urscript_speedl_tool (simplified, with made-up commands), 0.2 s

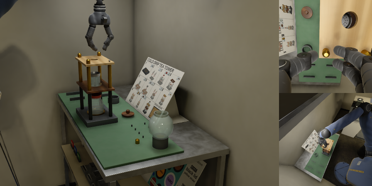R -204 274 1631, -3 100 -1, -91 -3 -41, 30, tips 0 -27 177, 15 26 178, -15 26 178. Base. Camera 643, 0 31 95, 100 -1 0

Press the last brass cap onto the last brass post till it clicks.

speedl(in_tool([0.100, 0.003, -0.101, 0.00, -0.01, 0.12]), a=5)
rq_move(204)
set_thumb([0.000, 0.000, 0.000])
set_index([0.000, 0.000, 0.000])
set_middle([0.000, 0.000, 0.000])
set_base([0.000, 0.000, 0.00])
